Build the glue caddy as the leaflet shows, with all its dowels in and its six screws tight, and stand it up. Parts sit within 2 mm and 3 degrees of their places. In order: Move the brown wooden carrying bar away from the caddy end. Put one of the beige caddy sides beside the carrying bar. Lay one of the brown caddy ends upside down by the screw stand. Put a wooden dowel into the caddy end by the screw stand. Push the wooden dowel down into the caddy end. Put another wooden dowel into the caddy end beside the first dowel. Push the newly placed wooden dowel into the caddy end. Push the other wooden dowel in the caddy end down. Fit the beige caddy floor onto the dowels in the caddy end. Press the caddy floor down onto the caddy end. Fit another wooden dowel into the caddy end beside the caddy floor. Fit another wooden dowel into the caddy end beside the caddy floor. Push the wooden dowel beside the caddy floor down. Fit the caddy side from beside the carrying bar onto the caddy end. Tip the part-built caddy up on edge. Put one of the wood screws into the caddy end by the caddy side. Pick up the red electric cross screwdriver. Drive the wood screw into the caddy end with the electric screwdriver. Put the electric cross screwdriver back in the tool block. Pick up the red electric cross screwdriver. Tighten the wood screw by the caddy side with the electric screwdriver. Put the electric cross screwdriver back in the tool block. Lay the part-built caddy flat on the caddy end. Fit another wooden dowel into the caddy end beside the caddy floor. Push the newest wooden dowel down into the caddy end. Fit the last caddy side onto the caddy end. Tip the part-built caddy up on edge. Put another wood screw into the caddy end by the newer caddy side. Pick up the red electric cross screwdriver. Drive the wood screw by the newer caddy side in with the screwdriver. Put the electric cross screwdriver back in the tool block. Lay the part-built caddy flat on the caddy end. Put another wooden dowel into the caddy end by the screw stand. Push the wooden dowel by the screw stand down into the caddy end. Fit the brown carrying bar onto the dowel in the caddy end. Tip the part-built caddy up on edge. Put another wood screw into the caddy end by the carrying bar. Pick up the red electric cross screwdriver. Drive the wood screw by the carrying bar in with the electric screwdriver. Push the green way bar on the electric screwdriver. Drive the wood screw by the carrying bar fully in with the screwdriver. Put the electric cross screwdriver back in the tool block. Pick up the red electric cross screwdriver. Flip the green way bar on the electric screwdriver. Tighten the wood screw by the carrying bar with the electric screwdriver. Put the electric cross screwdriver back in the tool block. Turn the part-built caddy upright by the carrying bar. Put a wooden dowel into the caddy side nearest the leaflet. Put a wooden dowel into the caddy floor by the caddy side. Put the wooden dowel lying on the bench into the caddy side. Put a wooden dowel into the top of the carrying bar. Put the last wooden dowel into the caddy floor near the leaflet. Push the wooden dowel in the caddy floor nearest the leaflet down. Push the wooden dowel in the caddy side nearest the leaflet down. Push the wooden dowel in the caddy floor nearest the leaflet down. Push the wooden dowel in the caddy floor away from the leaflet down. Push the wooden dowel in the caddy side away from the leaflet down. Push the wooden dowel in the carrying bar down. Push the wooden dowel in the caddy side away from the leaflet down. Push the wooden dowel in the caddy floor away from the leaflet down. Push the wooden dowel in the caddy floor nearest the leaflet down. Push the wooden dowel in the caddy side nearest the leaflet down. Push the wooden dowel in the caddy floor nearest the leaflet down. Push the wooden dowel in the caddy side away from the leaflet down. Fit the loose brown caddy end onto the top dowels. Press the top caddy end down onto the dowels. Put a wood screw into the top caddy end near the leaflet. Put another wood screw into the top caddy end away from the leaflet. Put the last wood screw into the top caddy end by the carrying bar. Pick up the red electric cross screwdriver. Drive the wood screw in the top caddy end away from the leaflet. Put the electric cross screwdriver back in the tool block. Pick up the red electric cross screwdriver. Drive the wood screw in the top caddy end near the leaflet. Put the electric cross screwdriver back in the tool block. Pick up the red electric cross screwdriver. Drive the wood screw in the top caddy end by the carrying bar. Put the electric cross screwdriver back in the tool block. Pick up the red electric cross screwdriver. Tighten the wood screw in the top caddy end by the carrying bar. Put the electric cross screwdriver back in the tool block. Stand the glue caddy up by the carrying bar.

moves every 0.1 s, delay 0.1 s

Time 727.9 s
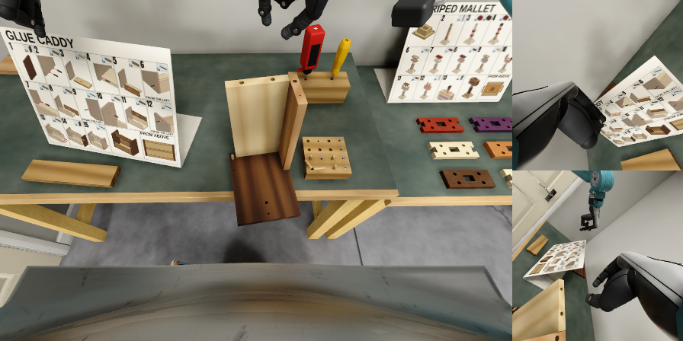C562 R509546335474592528415464539008t515530624i515563626m507544574e603544294 L416550339472596497515502401000t521456580i517452624m506457574e377516271 E500562

hold
hold
B501504499
B502512496
B503520493
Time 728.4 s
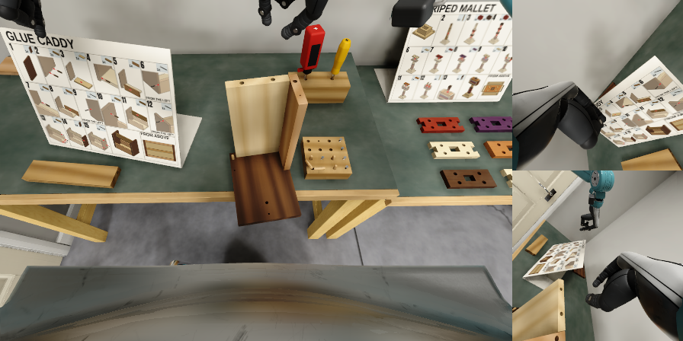C562 R509546335474592529415464539008t515530624i515563626m507544574e602544294 L416549339472596497515502401000t521456580i517452624m506457574e376516271 E500562

B505528490
B507535488
B508542486
B509548484
